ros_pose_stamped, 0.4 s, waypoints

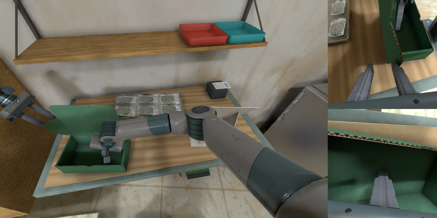R 480 302 848, 11 38 -92, -5 93 37, 0. L 568 533 994, -1 -59 -81, -100 -1 3, 43. Base. Head 0 46. Camera 135 3 1540, 69 0 -72, 0 -100 0
right_pose: {position: {x: 0.4803, y: 0.3024, z: 0.8482}, orientation: {x: -0.016, y: 0.979, z: 0.192, w: 0.059}}
right_gripper: {position: 0.0000}
left_pose: {position: {x: 0.5683, y: 0.5327, z: 0.9941}, orientation: {x: 0.679, y: -0.664, z: 0.213, w: 0.227}}
left_gripper: {position: 0.0431}
base: {forward: 0.0000, left: 0.0000, turn_left: 0.000}
head: {pan: -0.002, tilt: 0.802}

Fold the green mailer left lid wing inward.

right_pose: {position: {x: 0.4796, y: 0.3022, z: 0.8389}, orientation: {x: -0.016, y: 0.980, z: 0.190, w: 0.059}}
right_gripper: {position: 0.0003}
left_pose: {position: {x: 0.5516, y: 0.5067, z: 0.9913}, orientation: {x: 0.667, y: -0.653, z: 0.245, w: 0.261}}
left_gripper: {position: 0.0589}
